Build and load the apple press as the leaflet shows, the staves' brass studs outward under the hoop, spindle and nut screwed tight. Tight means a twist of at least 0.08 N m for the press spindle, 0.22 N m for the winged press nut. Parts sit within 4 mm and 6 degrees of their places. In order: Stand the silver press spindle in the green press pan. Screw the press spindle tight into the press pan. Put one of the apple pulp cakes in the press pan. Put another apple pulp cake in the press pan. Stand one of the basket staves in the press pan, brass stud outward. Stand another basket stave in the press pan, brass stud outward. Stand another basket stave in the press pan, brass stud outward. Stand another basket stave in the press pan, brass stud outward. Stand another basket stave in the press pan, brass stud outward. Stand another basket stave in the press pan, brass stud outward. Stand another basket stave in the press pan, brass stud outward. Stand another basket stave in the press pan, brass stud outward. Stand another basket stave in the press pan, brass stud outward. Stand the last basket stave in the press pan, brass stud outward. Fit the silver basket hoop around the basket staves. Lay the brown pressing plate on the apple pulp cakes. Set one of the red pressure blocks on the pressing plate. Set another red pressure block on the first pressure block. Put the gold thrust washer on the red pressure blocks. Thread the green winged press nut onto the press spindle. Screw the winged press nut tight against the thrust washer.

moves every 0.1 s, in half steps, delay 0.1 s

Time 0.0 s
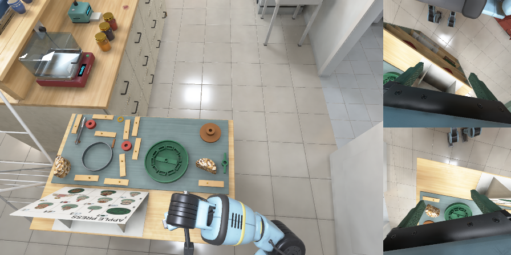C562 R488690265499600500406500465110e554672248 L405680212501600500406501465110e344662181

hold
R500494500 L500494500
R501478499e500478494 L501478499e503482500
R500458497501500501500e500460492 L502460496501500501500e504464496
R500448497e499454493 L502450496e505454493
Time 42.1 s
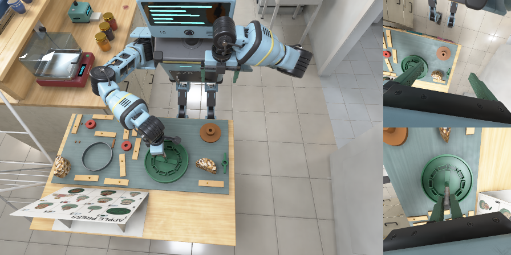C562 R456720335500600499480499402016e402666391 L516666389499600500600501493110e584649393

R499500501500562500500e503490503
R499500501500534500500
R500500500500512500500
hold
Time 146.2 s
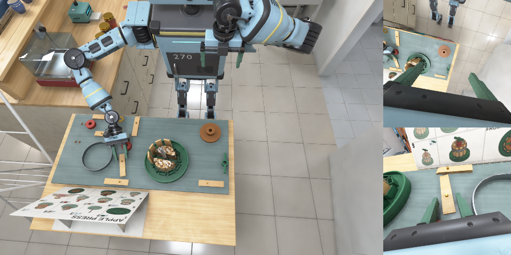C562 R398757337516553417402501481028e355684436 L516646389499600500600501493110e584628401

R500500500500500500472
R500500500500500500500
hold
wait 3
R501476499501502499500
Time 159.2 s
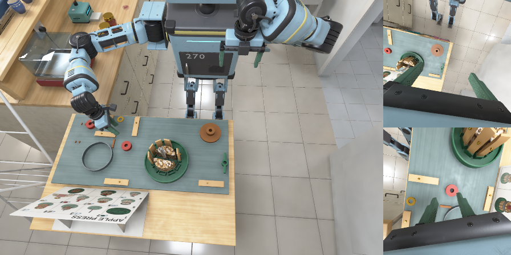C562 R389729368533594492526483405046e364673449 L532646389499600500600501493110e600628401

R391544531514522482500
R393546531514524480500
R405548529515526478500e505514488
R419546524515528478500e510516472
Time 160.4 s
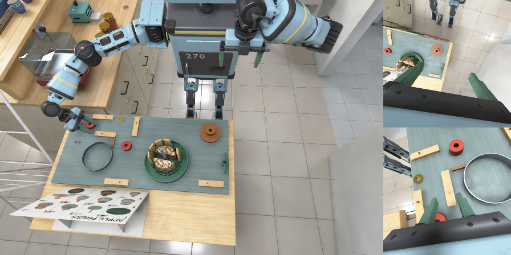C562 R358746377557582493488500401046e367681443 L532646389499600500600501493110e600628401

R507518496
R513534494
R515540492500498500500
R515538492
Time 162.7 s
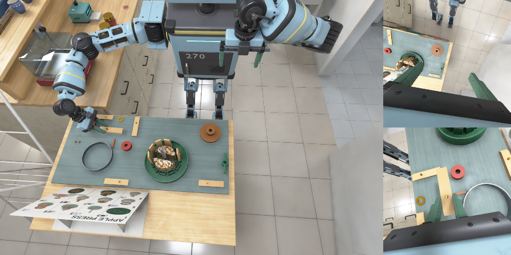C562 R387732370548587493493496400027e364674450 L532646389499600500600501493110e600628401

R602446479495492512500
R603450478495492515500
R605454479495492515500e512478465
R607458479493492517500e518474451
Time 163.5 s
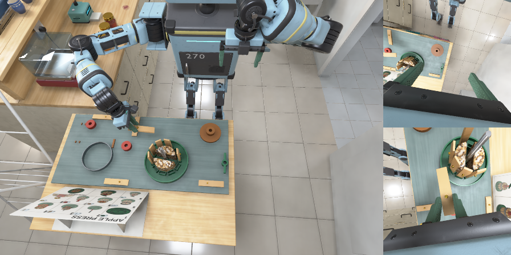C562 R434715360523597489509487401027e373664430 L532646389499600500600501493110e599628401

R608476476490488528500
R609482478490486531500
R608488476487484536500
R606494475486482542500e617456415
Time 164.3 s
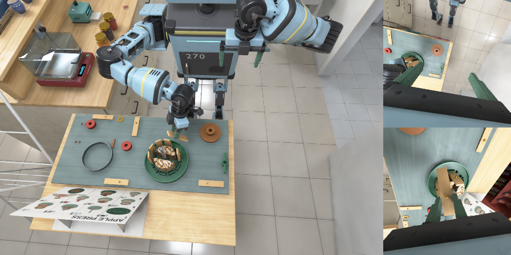C562 R473714350468589469544485412027e421650396 L532646389499600500600501493110e599628401

R505542485480472561500
R482548489480474558500
R473544494485480546500e550512490
R472534498490486533500
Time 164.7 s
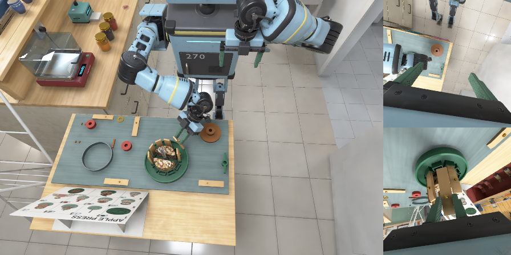C562 R472723347443564449564496423027e437652393 L532646389499600500600501493110e599628401

R480518499495492518500
R492508500498496507500
hold
hold
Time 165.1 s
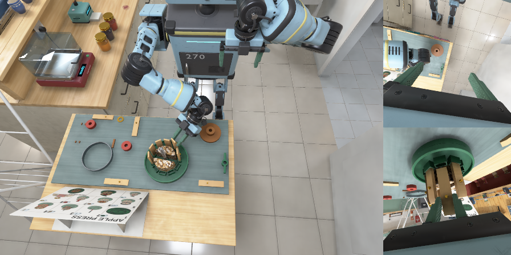C562 R469726347440558445567500426027e439653392 L532646389499600500600501493110e599628401

hold
R499506499499502501500
R496510498
R499510499499500501500
R499508499
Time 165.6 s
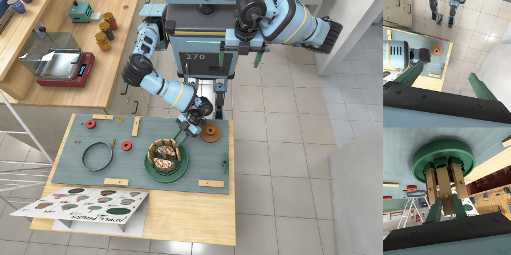C562 R469728347439557445567500426027e439655392 L532646389499600500600501493110e599628400

hold
hold
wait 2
R500502500
R501506499
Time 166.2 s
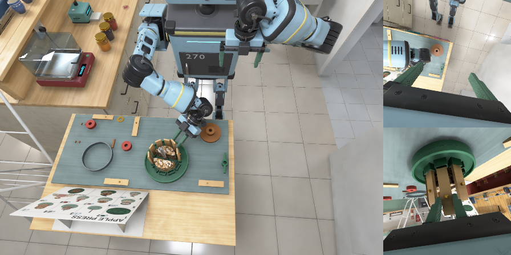C562 R468728347439556445567500426027e439655392 L532646389499600500600501493110e599628401

R501508499
R500510500
R500510500
R500510500
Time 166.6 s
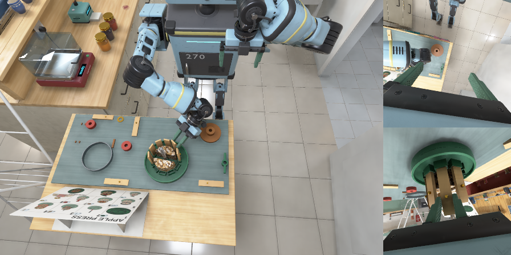C562 R469730347439556445567500426027e440657391 L532646389499600500600501493110e599628401

R500508500
R500510500
R500510500
R500510500
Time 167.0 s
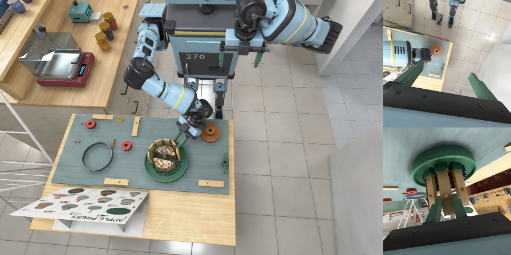C562 R469732347439556445567500426027e440658391 L532646389499600500600501493110e599628401

R500510500
R500510500
R500508500
R500506500
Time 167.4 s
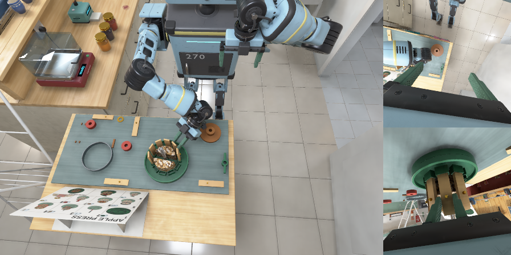C562 R469734347439556445567500426027e440660391 L532646389499600500600501493110e599628401

R500504500
hold
hold
R500504500501500499515
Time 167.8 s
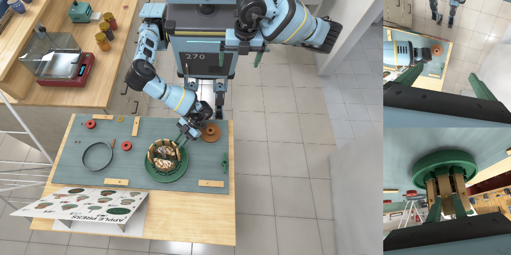C562 R469735347439556445567500426027e441660391 L532646389499600500600501493110e599628401

R500504500501500499507
hold
hold
R500496500
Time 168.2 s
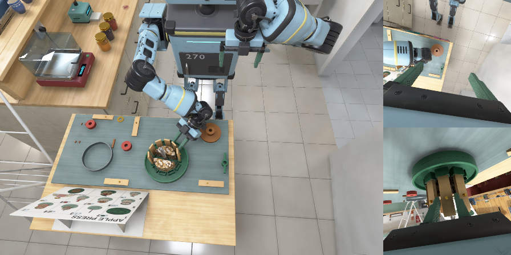C562 R469735347439557445567500426034e440660391 L532646389499600500600501493110e599628400

R505482506e504484504
R511468509501498501500e503472506
R514460509508490500500e495466507
R512460511520480501500
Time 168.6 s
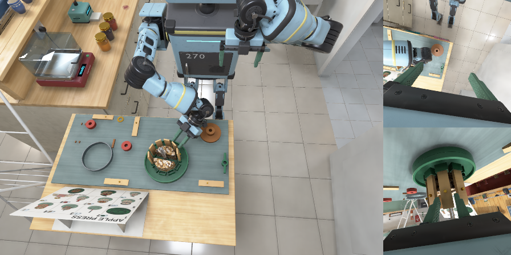C562 R471730348440558445569502428034e440656392 L532646389499600500600501493110e600628401

R508438503531464502500
R508422500541450504500
R507410499541442504500e431428537
R507412499538438504500e430436541
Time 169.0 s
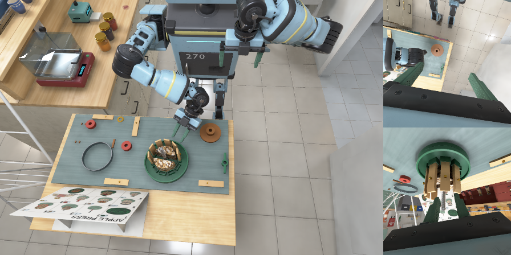C562 R472713349458572445589520458034e428642397 L532646389499600500600501493110e600628401

R506430497532438503500
R506456497525440504500
R503482497518450502500
R504502499513464502500
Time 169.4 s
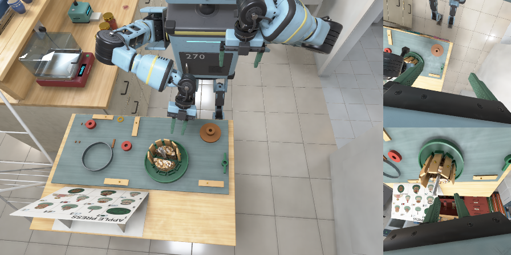C562 R474703348480582446596526504034e415636404 L532646389499600500600501493110e599628401

R503508500506482500500
hold
hold
hold
hold
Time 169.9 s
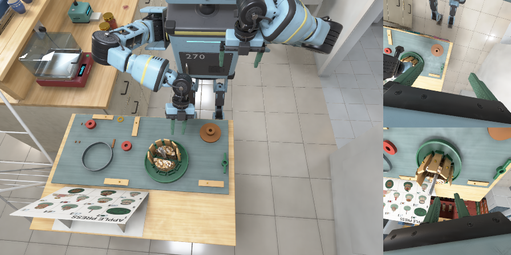C562 R474704349484583447596526512034e413638404 L532646389499600500600501493110e599628401

B500500496
B500500490
B499501483
B498502476
B498502469
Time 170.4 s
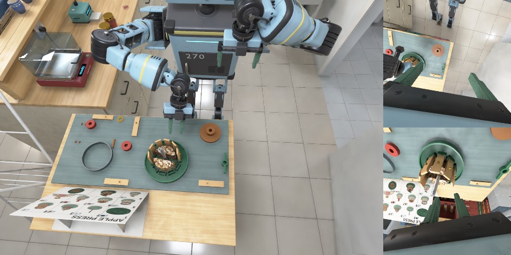C562 R468704351482583448596526508034e410638409 L528646388499600500599501488110e596628397

B498502462
B498502456
B498503450
B498503445
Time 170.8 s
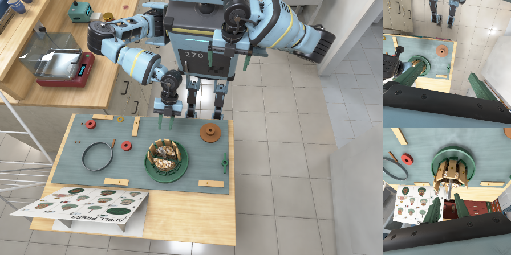C562 R453704358475583451596526495034e403638423 L517646387499600500597501475110e586628386

B497503440
B497504435
B497504430
B497504426
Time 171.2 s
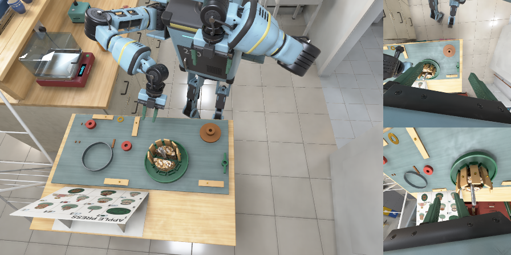C562 R436704369467583456594526479034e397638446 L504646387499600500591501459110e569628374

B497504423
B496505421
B496505419
B496505418
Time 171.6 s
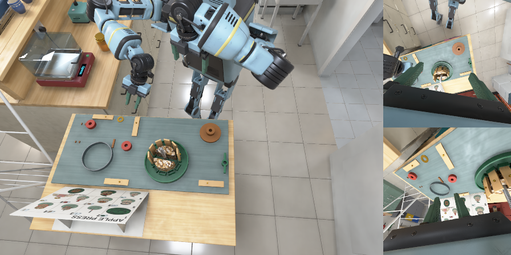C562 R414704391458583465587526457034e395638474 L485646392499600501579501439110e545628364

B496504417
B496504416
B497505416
B497505418
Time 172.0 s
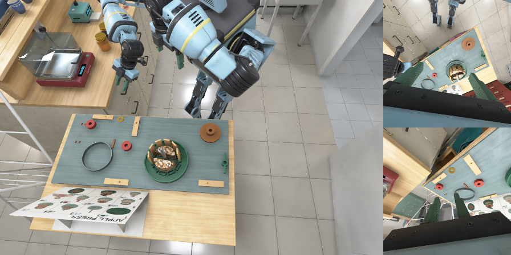C562 R398704418450583476573526437034e400638504 L467646402499600501561501421110e517628359

B496505420
B496504422
B497504424
B497504427
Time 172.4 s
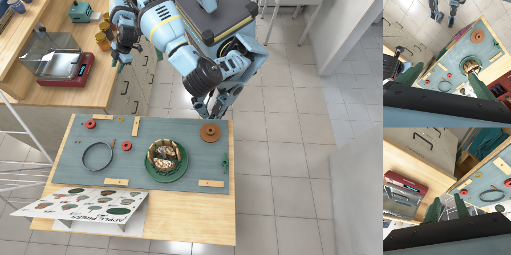C562 R390704448446583489556526421034e412638530 L452646415500600501540501409110e491628362

B497504431
B497504436
B497503442
B497503447
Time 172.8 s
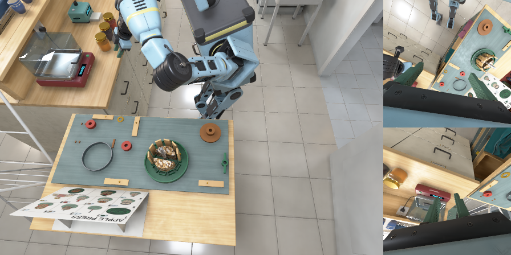C562 R388704474445583500538526411034e426638549 L443646429500600501521501402110e471628368

B498503452
B498502458
B498502464
B499502471
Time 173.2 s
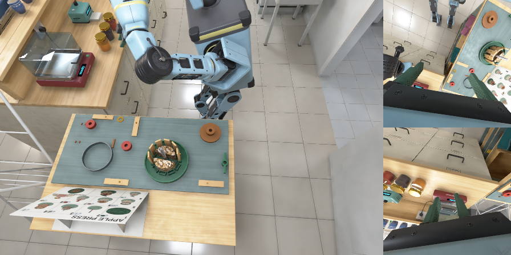C562 R390704493445583509524526407034e438638560 L438646440500600501506501400110e458628375

B499501478
B499500485
B500500492
hold
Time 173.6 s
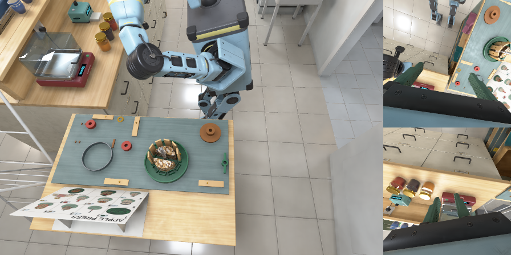C562 R392704499446583512520526405034e442638564 L436646444500600501501501400110e453628378

hold
hold
hold
hold
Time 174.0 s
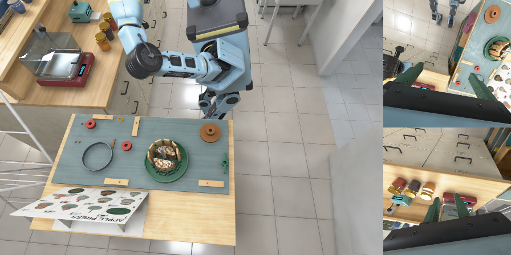C562 R392704499446583512520526405034e442638564 L436646444500600501501501400110e453628378

hold
hold
L500498494495514494460e511480506
L498502489487530488460e522464510
L491526475481544482460e516472509
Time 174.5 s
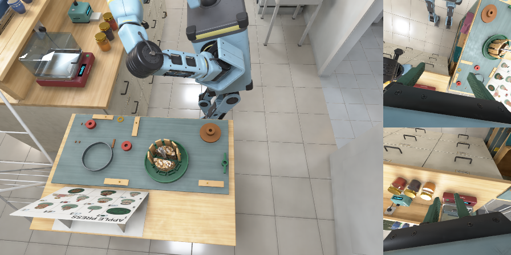C562 R392704499446583512520526405034e442638564 L436646443504600496490497401089e456625379

L484558461477552477460e511486501
L476582452477550477472e512490495
L473596449480544480500e512490495
L474604450483540483500e504496499
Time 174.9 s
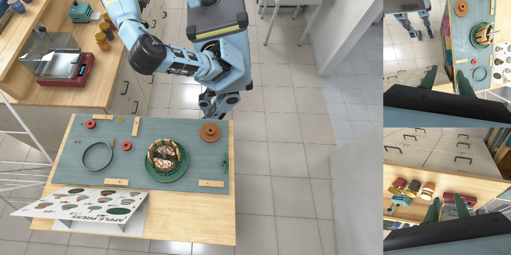C562 R392704499446583512520526405034e442638564 L431666432516595474450485414046e458622378

L474600453485536486500e496504501
L473602455485534486500e489512502
L473604455485532486500e479524503
L474606456487530488500e470540497
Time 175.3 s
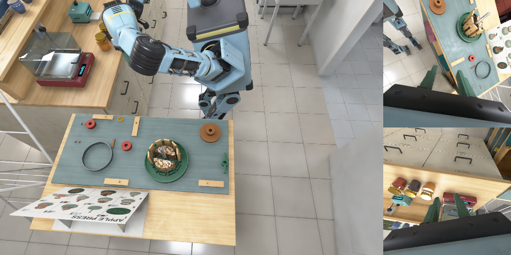C562 R392704499446583512520526405034e442638564 L426686423517591461431483429046e455625379

L476604458488530489500e468546497
L474604456487532488500
L474604459487532488500
L473604460487532488500
